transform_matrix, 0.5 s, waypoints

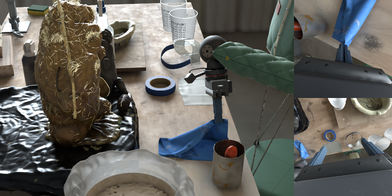R 703 81 352, 0 0 -100, 0 -100 0, 110. L 497 569 90, -5 40 -91, 4 -91 -41, 2. Camera 761 1794 911, -3 -86 -52, -100 5 -1
right matrix: 1.000 0.000 -0.002 0.703 0.000 -1.000 -0.003 0.081 -0.002 0.003 -1.000 0.352; gripper: 0.110
left matrix: 0.998 0.042 -0.050 0.497 0.059 -0.913 0.405 0.569 -0.028 -0.407 -0.913 0.090; gripper: 0.002

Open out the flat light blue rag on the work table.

right matrix: 1.000 0.000 -0.001 0.702 0.000 -1.000 -0.002 0.080 -0.001 0.002 -1.000 0.351
left matrix: 0.992 0.083 -0.098 0.492 0.127 -0.757 0.641 0.500 -0.021 -0.648 -0.761 0.076; gripper: 0.000
